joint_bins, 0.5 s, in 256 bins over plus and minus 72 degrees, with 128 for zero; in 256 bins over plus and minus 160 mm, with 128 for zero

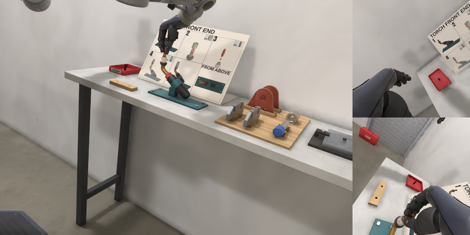R joints 46 85 -82 38 122 -88 -87, 588 -332 1053, 2 8 -100, 19 98 9, 1, tips 16 38 125, 24 53 125, 6 56 126, -10 41 60, -21 40 54. L joints -44 74 23 89 -45 -115 -6, 520 31 1240, 0 0 -100, -100 0 0, 96, tips 15 12 123, 21 -106 124, 4 -106 125, -13 -107 122, -28 -104 102. Torso joints 656. Base. Camera -280 -977 1211, 79 50 -36, 58 -80 15

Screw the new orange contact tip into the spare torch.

144 127 125 157 122 155 164 0 128 128 128 128 128 128 128 128 128 128 128 128 128 128 128 128 128 128 128 128 128 128 255 128 128 128 128 128 128 128 128 128 128 128 128 128 128 128 127 128 128 128
